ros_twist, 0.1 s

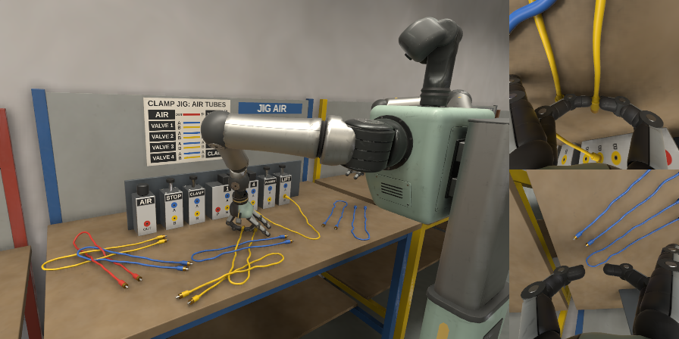R 476 -364 186, 9 0 -100, 0 100 0, 24, tips 0 -22 129, 23 100 132, 0 20 130, -23 99 132. L 576 234 0, 16 -21 -96, 68 74 -5, 8, tips 0 15 127, 23 -101 130, 0 -10 129, -23 -100 131. Base. Camera -337 809 527, 80 -54 -25, -55 -83 4

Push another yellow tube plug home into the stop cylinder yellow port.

right_twist: {linear: {x: 0.000, y: 0.000, z: 0.000}, angular: {x: 0.00, y: 0.00, z: 0.00}}
right_gripper: {position: 0.024}
right_thumb: {thumb_x: 0.000, thumb_y: 0.000, thumb_z: 0.000}
right_index: {index_x: 0.000, index_y: 0.000, index_z: 0.000}
right_middle: {middle_x: 0.000, middle_y: 0.000, middle_z: 0.000}
right_ring: {ring_x: 0.000, ring_y: 0.000, ring_z: 0.000}
left_twist: {linear: {x: 0.000, y: 0.000, z: 0.000}, angular: {x: 0.00, y: 0.00, z: 0.00}}
left_gripper: {position: 0.000}
left_thumb: {thumb_x: 0.000, thumb_y: -0.010, thumb_z: 0.004}
left_index: {index_x: 0.000, index_y: 0.000, index_z: 0.000}
left_middle: {middle_x: 0.000, middle_y: 0.003, middle_z: 0.010}
left_ring: {ring_x: 0.000, ring_y: 0.018, ring_z: 0.015}
cmd_vel: {linear: {x: 0.000, y: 0.000}, angular: {z: 0.00}}
